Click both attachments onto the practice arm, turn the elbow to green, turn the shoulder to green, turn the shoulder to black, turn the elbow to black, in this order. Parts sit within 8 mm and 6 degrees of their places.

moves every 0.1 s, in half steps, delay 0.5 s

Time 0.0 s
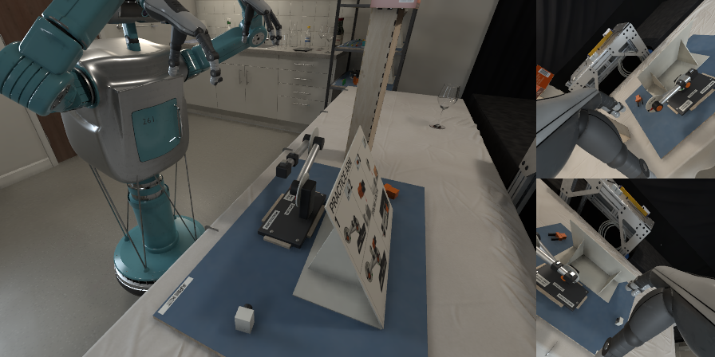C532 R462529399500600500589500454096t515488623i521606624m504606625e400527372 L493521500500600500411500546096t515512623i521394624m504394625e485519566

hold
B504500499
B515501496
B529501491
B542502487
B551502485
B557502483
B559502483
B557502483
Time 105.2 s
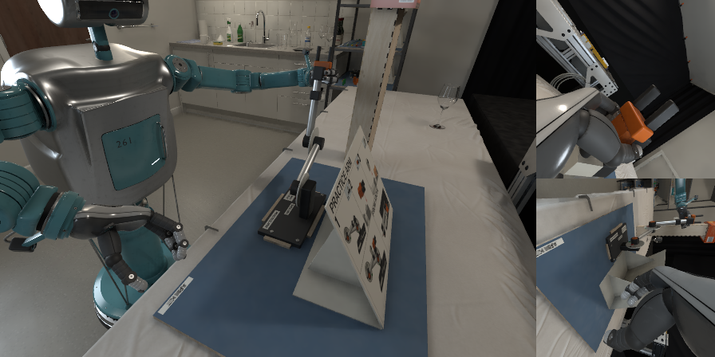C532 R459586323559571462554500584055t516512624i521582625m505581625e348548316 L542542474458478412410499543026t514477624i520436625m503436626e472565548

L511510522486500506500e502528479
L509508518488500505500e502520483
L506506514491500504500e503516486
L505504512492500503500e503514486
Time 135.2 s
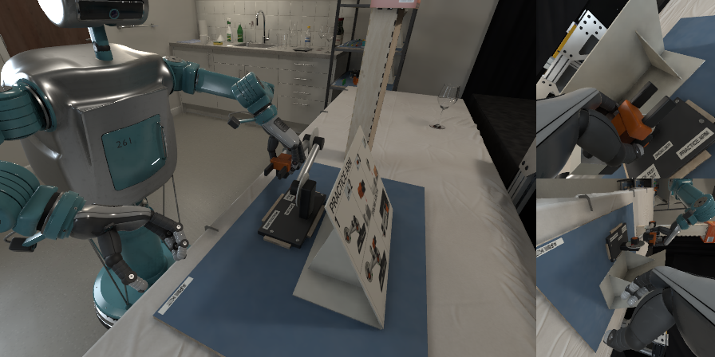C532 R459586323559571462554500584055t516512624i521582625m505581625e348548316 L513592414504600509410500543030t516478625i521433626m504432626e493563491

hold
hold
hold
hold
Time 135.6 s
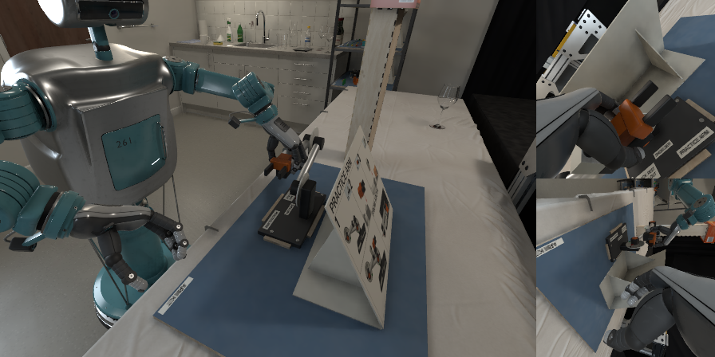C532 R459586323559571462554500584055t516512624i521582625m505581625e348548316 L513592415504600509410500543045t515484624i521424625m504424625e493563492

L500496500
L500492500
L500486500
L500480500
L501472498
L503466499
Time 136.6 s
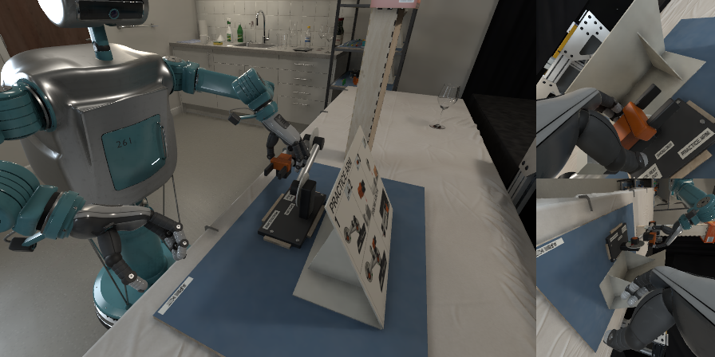C532 R459586323559571462554500584055t516512624i521582625m505581625e348548316 L513589415504600509410500543058t515490624i521417625m504417626e494562491

L491454504t500506500i500494500m500494500e503462499
L487460507t500502500i500498500m500498500e503458506
L484466510t500507500i500493500m500493500e503456513
L481474510t500502500i500498500m500498500e501460512
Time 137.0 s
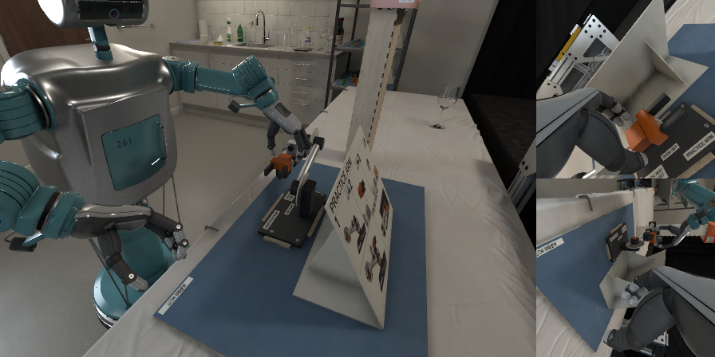C532 R459586323559571462554500584055t516512624i521582625m505581625e348548316 L514581415504600509410500543059t515490624i521417625m504417625e494558490

L477476513t500507500i500494500m500493500e500462518
L475478514t500503500i500498500m500498500e499462520
L469478516t500506500i500494500m500494500e497462514
L467480517t500502500i500497500m500497500e496462516
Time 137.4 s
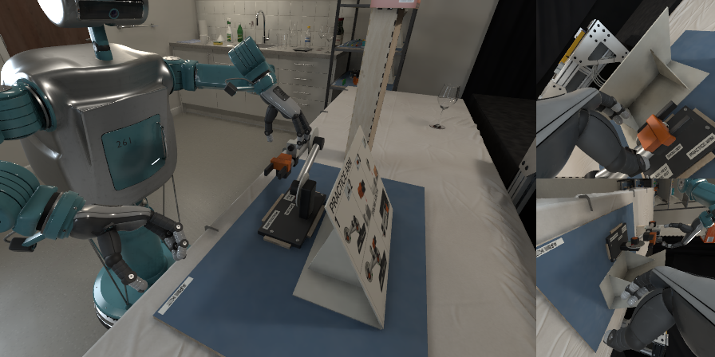C532 R459586323559571462554500584055t516512624i521582625m505581625e348548316 L512572415504600509410500543068t515495624i521412625m504412626e495550490

L464482517t500506500i500494500m500494500e495462518
L461484518500500500500t500503500i500497500m500497500e493460514
L458486521t500505500i500495500m500495500e493462519
L455488522e491464513
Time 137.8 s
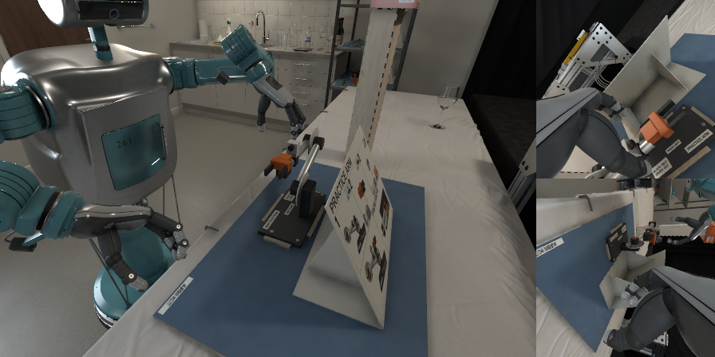C532 R459586323559571462554500584055t516512624i521582625m505581625e348548316 L507566418504600509410500543079t515500624i521407625m504406626e495541493

L456490520t500504499i500496499m500495499e490462515
L460494517e490464515
Re500496500 L465496516t500503499i500498499m500497500e487464511
L471498512e488468510
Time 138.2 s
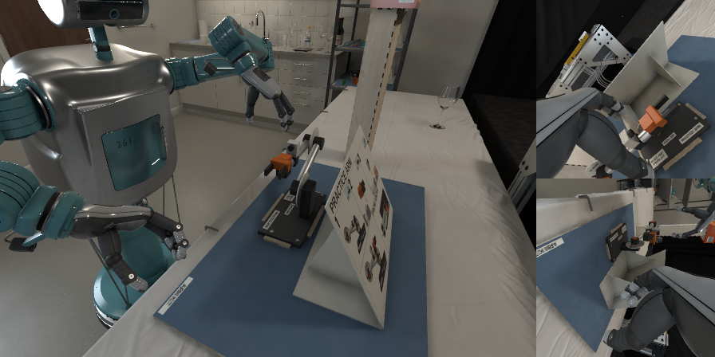C532 R459586323559571462554500584055t516512624i521582625m505581625e348549316 L499562422504600509410500543091t515506625i521400625m504401626e494533497

L480500508m500498500e492478507
L488500505i500495499
L494500503
hold
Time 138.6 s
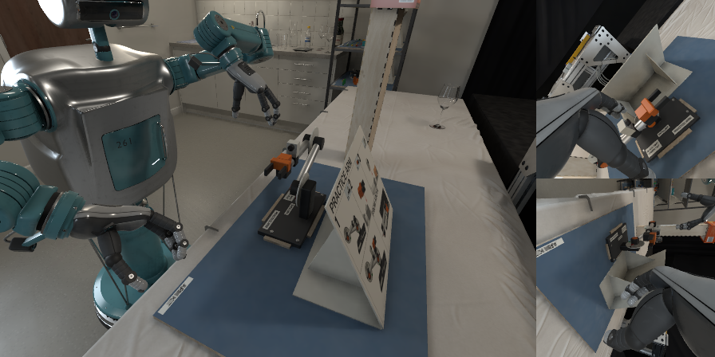C532 R459586323559571462554500584055t516512624i521582625m505581625e348549316 L490560426505600509410501543096t515510624i521398625m504396625e492526500

hold
hold
hold
hold
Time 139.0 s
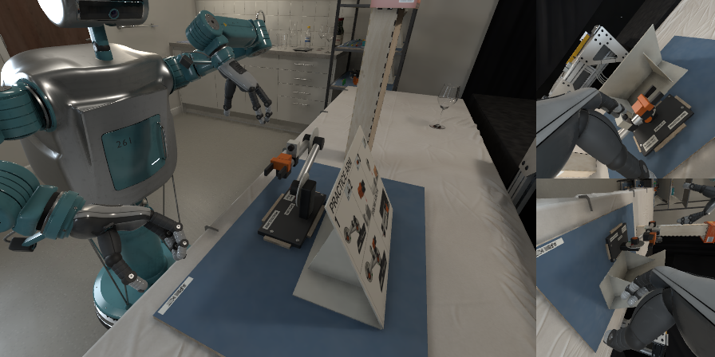C532 R459586323559571462554500584055t516512624i521582625m505581625e348548316 L486560428504600509410500543096t515512623i521398625m504394625e490521501

hold
hold
hold
hold
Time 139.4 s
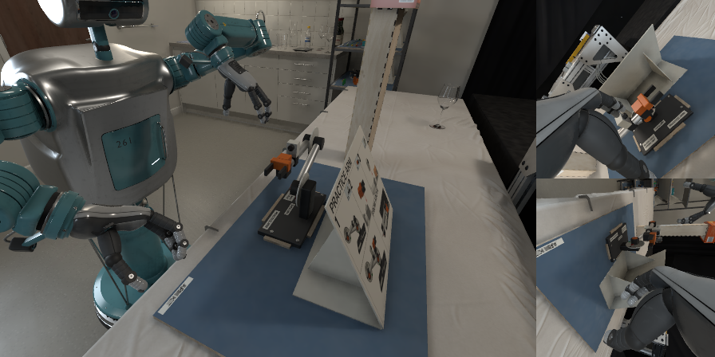C532 R459586323559571462554500584055t516512624i521582625m505581625e348548316 L485560428504600509410500543096t515512623i521394624m504393625e490521502

hold
hold
hold
hold
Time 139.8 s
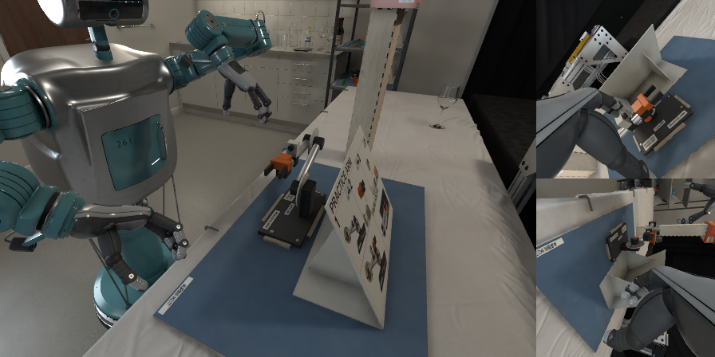C532 R459586323559571462554500584055t516512624i521582625m505581625e348548316 L485560428504600509410500543096t515512623i521394624m504393625e490521502

done
